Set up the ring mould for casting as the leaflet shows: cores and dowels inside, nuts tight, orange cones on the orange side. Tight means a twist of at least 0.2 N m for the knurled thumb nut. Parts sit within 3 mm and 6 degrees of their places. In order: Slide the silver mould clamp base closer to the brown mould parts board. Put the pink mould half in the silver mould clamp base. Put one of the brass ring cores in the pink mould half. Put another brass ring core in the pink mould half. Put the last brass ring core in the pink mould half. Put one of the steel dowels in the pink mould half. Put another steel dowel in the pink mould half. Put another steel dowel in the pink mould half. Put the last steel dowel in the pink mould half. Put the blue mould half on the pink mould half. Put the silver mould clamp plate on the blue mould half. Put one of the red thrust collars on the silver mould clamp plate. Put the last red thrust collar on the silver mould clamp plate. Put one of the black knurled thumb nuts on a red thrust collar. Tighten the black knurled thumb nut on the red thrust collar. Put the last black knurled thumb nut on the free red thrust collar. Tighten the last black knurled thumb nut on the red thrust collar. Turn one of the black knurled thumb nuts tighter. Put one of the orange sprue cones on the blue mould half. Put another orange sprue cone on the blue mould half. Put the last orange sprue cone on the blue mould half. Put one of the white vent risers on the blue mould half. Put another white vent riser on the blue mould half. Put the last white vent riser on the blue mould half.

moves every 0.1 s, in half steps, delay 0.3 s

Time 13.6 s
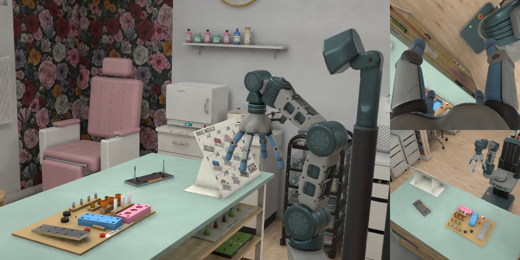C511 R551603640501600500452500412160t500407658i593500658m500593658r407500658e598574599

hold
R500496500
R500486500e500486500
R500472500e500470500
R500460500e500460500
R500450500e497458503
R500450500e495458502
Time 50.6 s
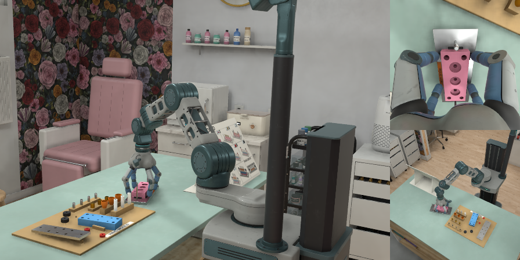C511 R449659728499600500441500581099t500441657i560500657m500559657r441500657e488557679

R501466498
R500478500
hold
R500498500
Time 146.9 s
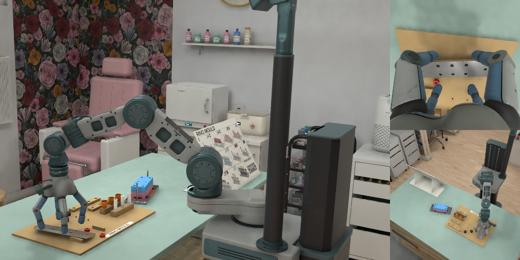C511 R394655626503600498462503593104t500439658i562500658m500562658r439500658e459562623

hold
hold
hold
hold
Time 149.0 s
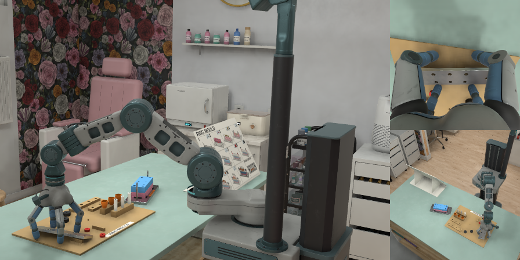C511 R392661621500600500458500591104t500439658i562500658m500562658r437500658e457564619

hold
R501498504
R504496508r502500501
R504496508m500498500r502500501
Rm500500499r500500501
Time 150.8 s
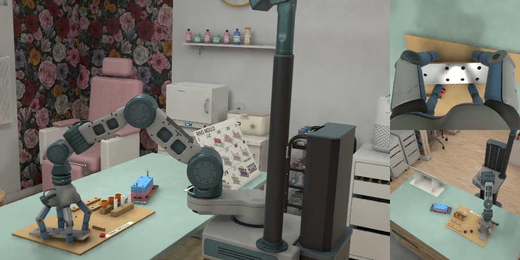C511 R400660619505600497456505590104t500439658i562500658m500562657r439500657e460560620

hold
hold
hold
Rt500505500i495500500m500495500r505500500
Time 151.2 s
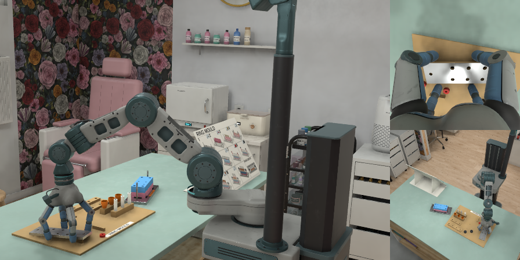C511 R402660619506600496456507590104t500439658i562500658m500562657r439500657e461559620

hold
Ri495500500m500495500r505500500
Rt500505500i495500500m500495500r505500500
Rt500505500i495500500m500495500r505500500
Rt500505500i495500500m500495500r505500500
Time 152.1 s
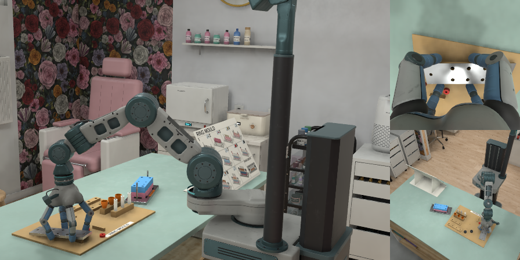C511 R402660618506600496456507590084t500449658i552500658m500552658r448500658e461560620

Rt500515498i482500496m500482496r518500496
Rt500519496i474500493m500474493r527500493
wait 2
R501484503
R502470507
R507458517
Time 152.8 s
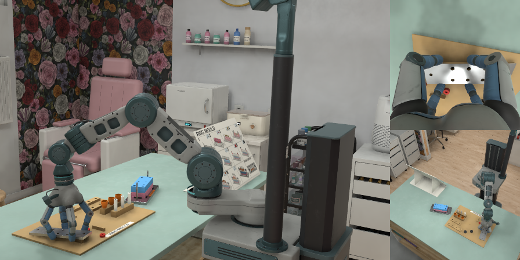C511 R402660618506600496456507590078t500452657i549500657m500549657r451500657e460560620

R512450527500504500500
R520446547500510500500
R529446565502518501500
R533452581502526501500
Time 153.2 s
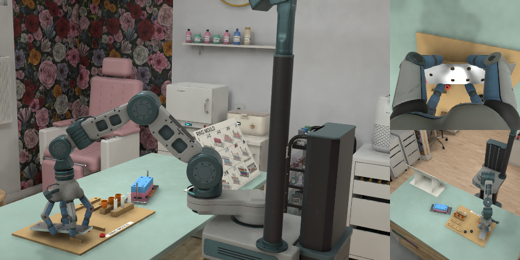C511 R402655620506600496456507590078t500452657i549500657m500549657r451500657e463557621

R537458589503532499500
R538464591504534499500
R542466593504538499500
R543470595504540501500
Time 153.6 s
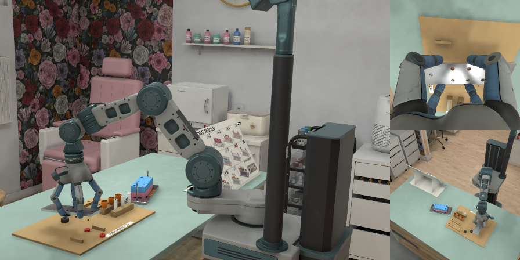C511 R408644633505600496467506594078t500452657i549500657m500549657r451500657e470551626

R542476599504544501500
R542482599504546501500
R543486597504546501500
R543488597504544501500
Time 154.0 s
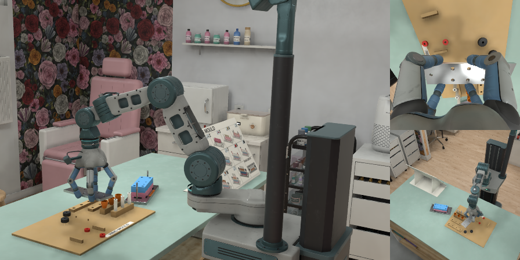C511 R417637653504600497495503600078t500452657i549500657m500549657r451500657e478547634

R543492595502544501500
R543494597502546501500
R542496599504544501500
R542498599504542501500
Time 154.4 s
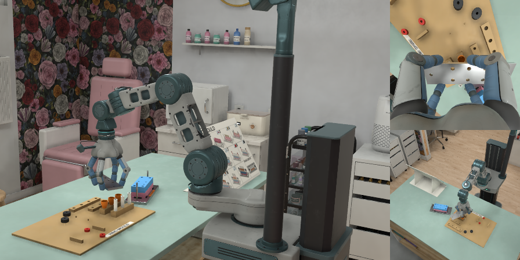C511 R426634674502600498528501596078t500452657i549500657m500549657r451500657e484545642

R541502596504540501500
R541508596504536501500
R540514594502532501500
R536518586501526503500
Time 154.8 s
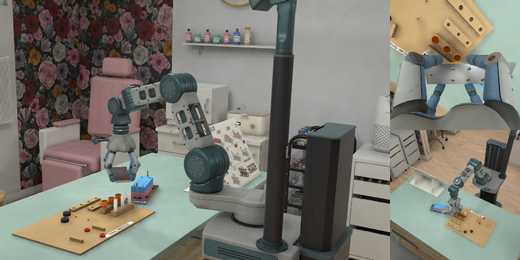C511 R434634692501600499554501584078t500452657i548500657m500549657r451500657e487546651

R530522574501520503500
R525524557502514501500
R519524543502510501500
R512520525
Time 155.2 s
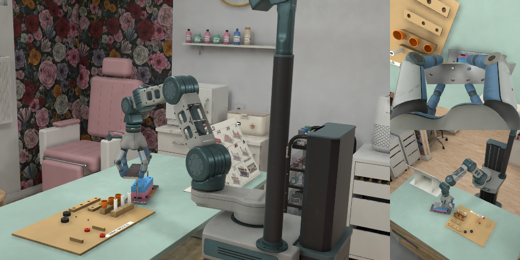C511 R444637714500600499576501566078t500452657i548500657m500549657r451500657e489549663

R506514513502502501500
R501506504t500515497m499475493
hold
Rm499475493
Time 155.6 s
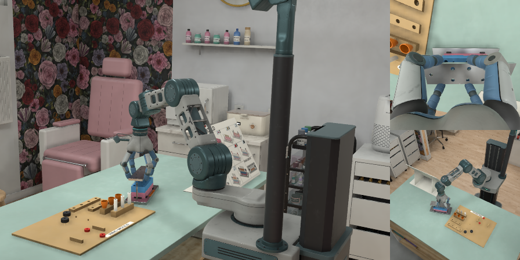C511 R448642724499600500581501559078t500452657i548500657m500549657r451500657e489552670

Rm499475494
Rm499475494
R501498498m499475494
R501498496503500499500m499476493
R504502495m499476493
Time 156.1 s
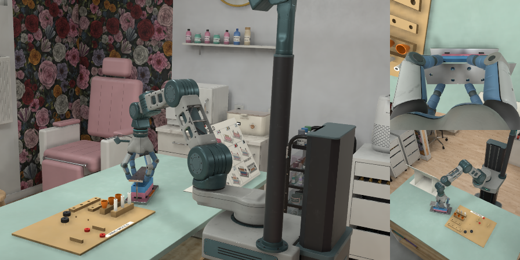C511 R448643725499600500581501559078t500452657i548500657m500549657r451500657e489552671

R501504496m499476493
R500506500m499476493
R499508502m498476493
R500508500m498476493
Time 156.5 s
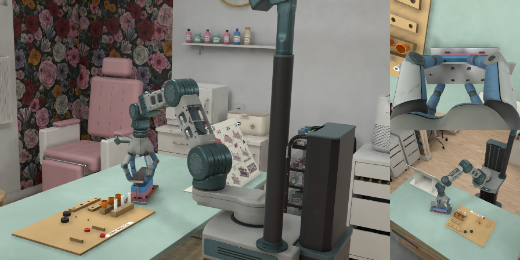C511 R449643724500600501581500559078t500452657i548500657m500549657r451500657e489552670

R500508500m498476493
R500508500m498476493
R500508500m498476493
R500508500m498476493
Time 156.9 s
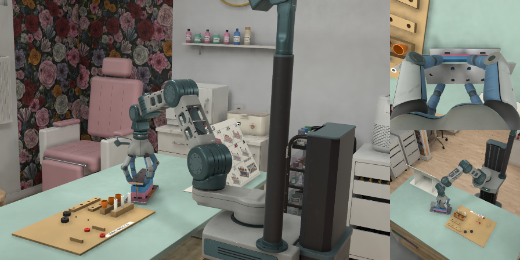C511 R448645724500600501581500559078t500452657i549500657m500549657r451500657e488552670

R500508500m498476493
R501510498m498476493
R501510498m498476493
R502506501m498476493
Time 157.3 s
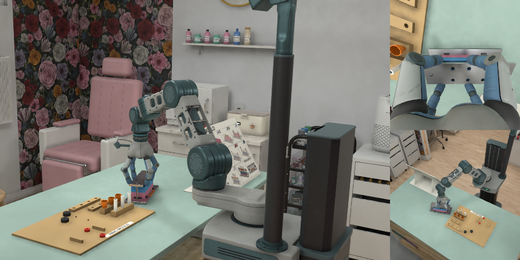C511 R448647724500600501581500559078t500452657i548500657m500549657r451500657e488553671

Rm498476493r525499493
Ri476499493m498476493r525499493
Ri476499493m498476493r525499493
Ri476499493m498476493r525499493
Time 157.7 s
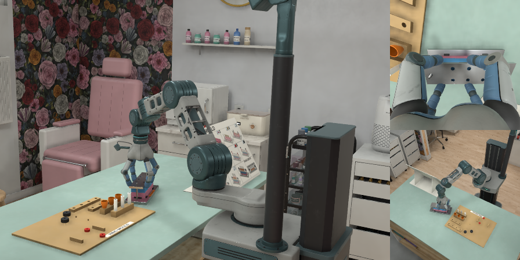C511 R448649724500600501581500559078t500452657i549500657m500549657r451500657e488554671

Ri476499493m498476493r525499493
R498500499i476499493m498476493r525499493
Ri476499493m498476493r525499493
R499500497i476499493m498476493r525499493
Ri476499493m498475493r525499493
R501500498i476499493m498475493r525499493
R503500499i476499493m498476493r525499493
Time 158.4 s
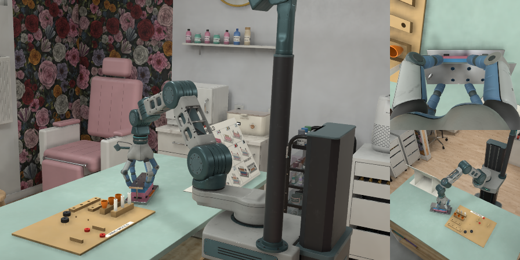C511 R448650724500600501581500559078t500452657i548500657m500549657r451500657e488554671

Ri476499493m498476493r525499493
R502502501i476499493m498476493r525499493
R501500503i476499493m498476493r525499493
Ri476499493m498476493r525499493
Ri476499493m498476493r525499493
R499500502i476499493m498476493r525499493
R497500501i476499493m498476493r525499493
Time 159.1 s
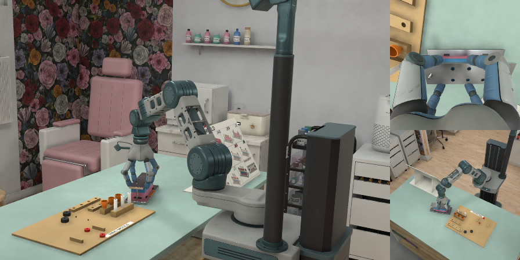C511 R448650724500600501581500559078t500452657i548500657m500549657r451500657e488554671

Ri476499493m498476493r525499493
R498500499i476499493m497476493r525499493
R501500498i476499493m497475493r525499493
Ri476499493m497475493r525499493
Ri476499493m497476493r525499493
Ri476499493m497476493r525499493
Ri476499493m497476493r525499492
Ri476499493m497475493r525499492
R500500500t500508499i488499497m499487497r513499497
Rt500501500i499500500m500501500r500500501
Rt500498500i502500500m500502500r498500500
Rt500496500i504500500m500504500r496500500
Rt500491500i509500500m500508500r492500500
Rt500491500i509500500m500509500r492500500
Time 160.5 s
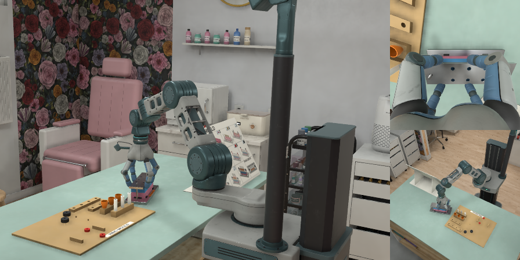C511 R448650724500600501581500559080t500451657i549500657m500550657r450500657e488554671

Rt500494500i506500500m500506500
Rt500499500i502500500m500502500r498500500
R500492500
R500480500m500499500
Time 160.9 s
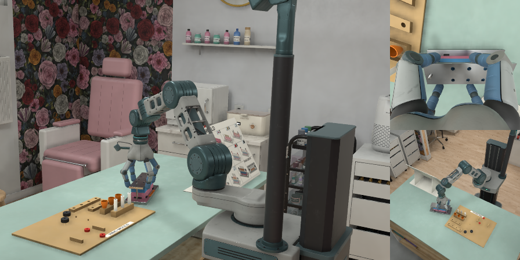C511 R448650724500600501581499559092t500444657i555500657m500556657r445500657e488554671

R500472500
R500470500
R500478500
R500490500
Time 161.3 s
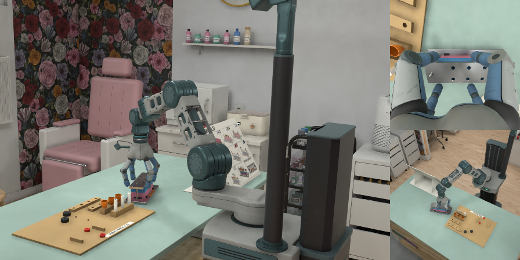C511 R448648724500600501581499559099t500441657i559500657m500559657r441500657e488553671

hold
hold
Rt500498501i503500501m500502501r497500501
Rt500490502i517500501m500510502r485500501
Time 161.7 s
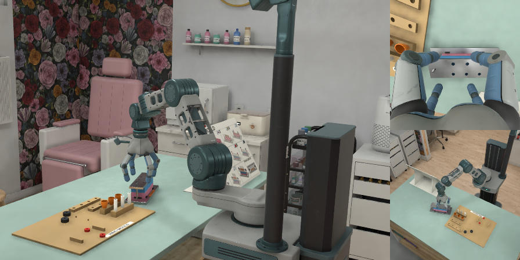C511 R448643724500600501581499559098t500441657i559500657m500559657r441500657e489552670

Rt500479502i538500497m500522502r462500497
Rt500473500i550500488m500528500r449500488
Rt500476498i543500484m500525498r456500484
Ri525500487r473500485
Ri512500491r486500490
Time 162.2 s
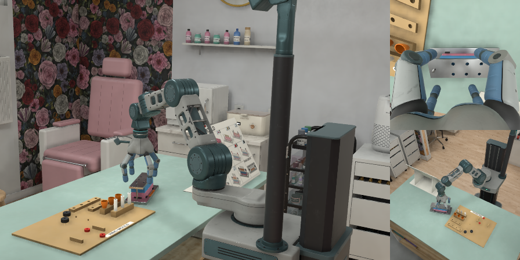C511 R448643724500600501581499559111t500434659i569500659m500565659r432500659e489552670

Ri509500492r491500493
hold
R499494491t500512500m500488500
R498486476
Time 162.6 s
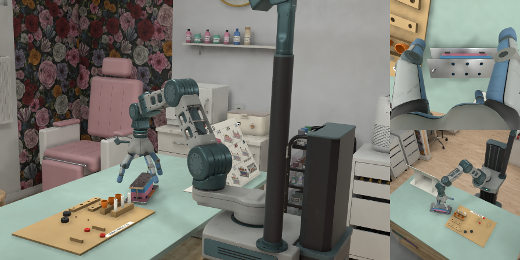C511 R448643724500600501581499559160t500407658i616500645m500592658r383500644e489552670

R492484455t500511500m500489500
R487490434500498500500t500511500m500489500
R482494418500496500500t500511500m500489500
R481494402500496500500t500511500m500489500
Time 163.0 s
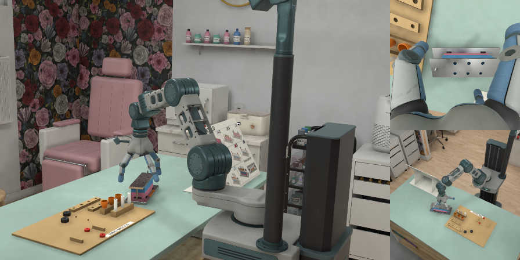C511 R448642722500600501581499559149t500416658i623500638m500584658r376500638e489551668

R480494392500496500500t500511500m500489500
R480498385500494500500t500511500m500489500
R480502385500492500500t500511500m500489500
R480506385500492500500t500511500m500489500
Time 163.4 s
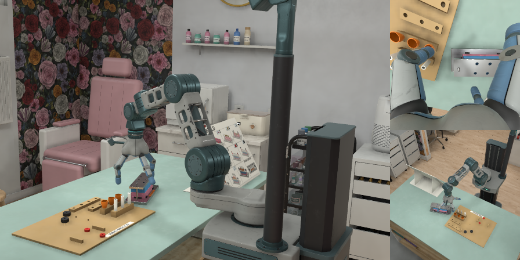C511 R444640705499600502579500561124t500429658i624500638m500572658r376500638e490546656

R478510387497492501500t500512500m500489500
R478510387499492502500t500512498m500489500
R479512389500494500500t500512487m500488496
R479516389500494500500t500512478m500488486
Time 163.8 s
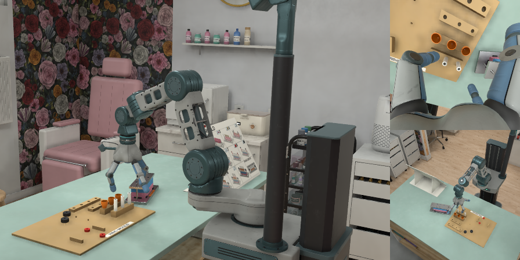C511 R440641681499600503576499565097t500443658i624500638m500559658r376500638e491542640

R476520390500492500500t500512474m500488480
R476524390500492500500t500511482m500487474
R477530395499494502500t500511491m500489481
R481538402499496502500t500509498m500490489
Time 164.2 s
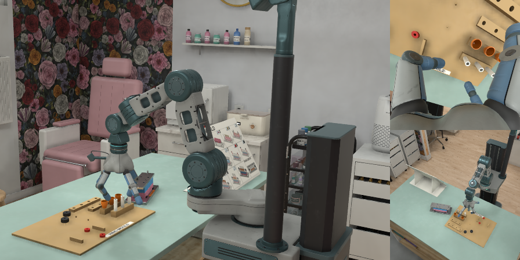C511 R436643660498600503574500568069t500458650i624500638m500547656r376500638e491541628

R484542416499496502500m500491496
R489540433500496500500t500504499i500500501m500498497
R493536453t500501500i501500500m500496500
R495532471t500499500m500498500
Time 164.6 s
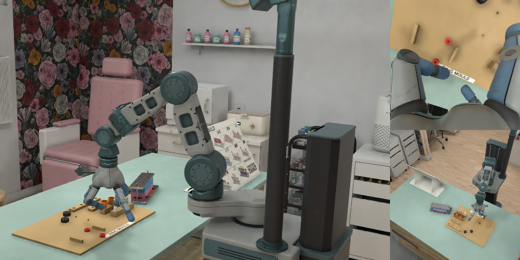C511 R430650634497600503570500571036t500474628i624500638m500530629r376500638e488542618

R499524485t500499500
hold
hold
hold
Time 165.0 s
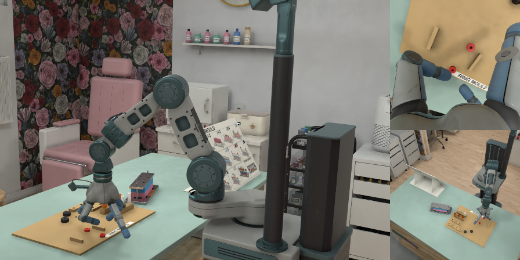C511 R428658623498600503569499572028t500477627i624500638m500525627r376500638e482544613

hold
R500512500
R501526498
R501532498
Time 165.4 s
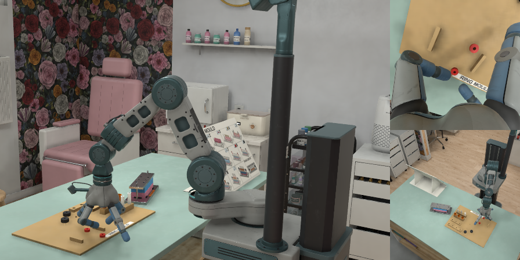C511 R428659623497600503569500572028t500477627i625500638m500524627r376500638e481545613

R500532500
R502524501
R502516501
R500508500
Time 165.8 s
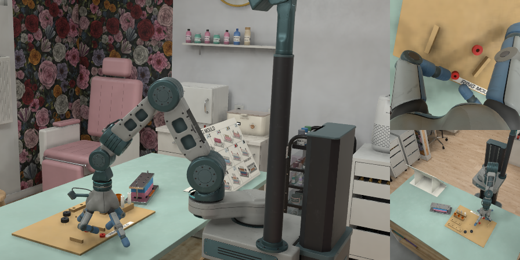C511 R428665622498600503569500572028t500477627i625500638m500524627r376500638e479546613

Rr499500499
Rr499500499
Rr499500499
hold
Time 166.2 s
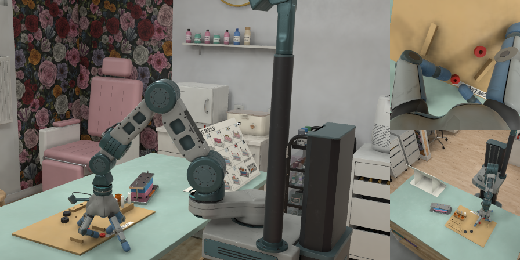C511 R428668623497600503569500572028t500477627i625500637m500524627r375500637e476548614

Rt500505500m500495500r501500501
hold
Rt500505500m500495500
Rt500505500m500495500
Rt500505500m500495500
Rt500505500m500495500
Rm500498500
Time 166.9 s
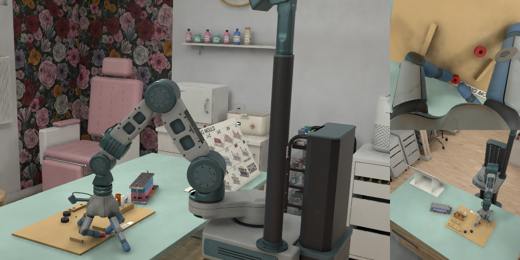C511 R428668622497600503569500572019t500482627i625500637m500519627r375500637e476548614

Rt500500499i498500501m500499498r502500502
Rt500501498i495500504m500497497r505500505
Ri493500506r507500507
hold
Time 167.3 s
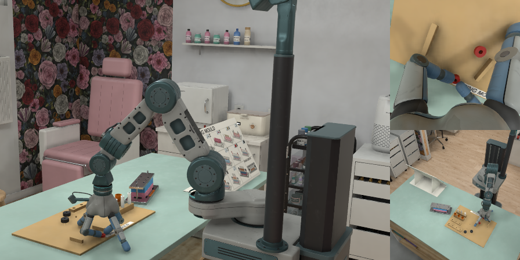C511 R428668622497600503569500572011t500486628i625500637m500516628r375500637e476548614

Rt500502499r508500506
Ri493500506r508500506
Rr507500506
Rm500497498
